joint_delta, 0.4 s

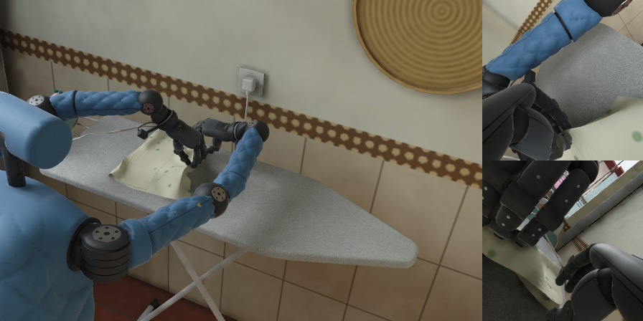R joints 97 22 -51 34 120 -84 -87, 738 -165 924, 20 49 -85, -8 87 48, 33, tips 17 22 123, 26 71 125, 6 71 125, -15 71 121. L joints 120 -8 -90 57 102 -55 -15, 613 -192 943, 19 -1 -98, -20 98 -5, 0, tips 17 -42 121, 25 -58 124, 6 -59 124, -13 -55 121. Torso joints 175. Camera -645 -861 1930, 77 31 -56, 42 -91 7

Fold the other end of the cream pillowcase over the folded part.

R487488512481504488486499t500500501i500500500m500500500r500500500 L500500500500500500500501t501494497i500506498m500503499r500500500
